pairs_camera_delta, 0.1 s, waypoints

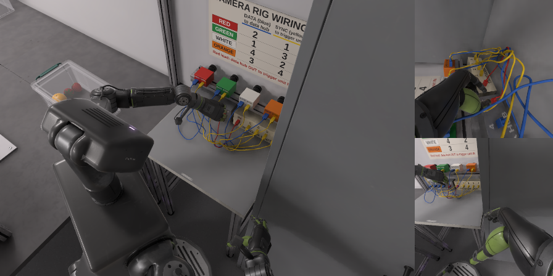R 111 300 953, -43 10 90, 71 -57 41, 96, tips 15 -12 123, 21 106 124, 4 106 125, -13 107 122, -28 104 102. L 54 -95 1302, 37 5 93, -82 -46 35, 8, tips 15 -30 124, 15 -63 126, 6 -44 74, -10 -41 66, -22 -39 59. Base. Camera 1085, -1 -58 -81

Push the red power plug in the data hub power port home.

R: position x=+1 y=+0 z=+0 rotation rx=-0.3 ry=+0.7 rz=-0.2 | L: position x=+1 y=-3 z=+12 rotation rx=+0.1 ry=+0.4 rz=+0.3 grip=+1 thumb thumb_x=+0 thumb_y=+0 thumb_z=+0 index index_x=+0 index_y=-1 index_z=+0 middle middle_x=+0 middle_y=+0 middle_z=-1 ring ring_x=+0 ring_y=+0 ring_z=-1 little little_x=+0 little_y=+0 little_z=+0 | base forward=+0 left=+1 turn_left=+0.0
